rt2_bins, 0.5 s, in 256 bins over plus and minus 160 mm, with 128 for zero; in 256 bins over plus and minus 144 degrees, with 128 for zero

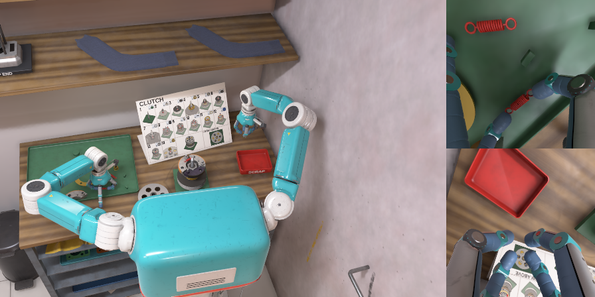R 539 -297 192, 0 1 -100, 19 98 1, 21, tips 0 -19 122, 15 0 122, 0 15 122, -15 0 122. L 452 332 10, -1 0 -100, -12 -99 0, 35, tips 0 25 111, 87 0 116, 0 -24 111, -88 0 115. Base. Camera -672 176 1555, 63 -20 -75, -21 -97 9

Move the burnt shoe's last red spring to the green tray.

0 128 128 128 128 128 128 211 128 129 128 130 128 129 128 130 129 126 128 129 128 128 124 128 128 128 213 128 128 128 128 128 128 128 128 128 128 128 128 128 128 128
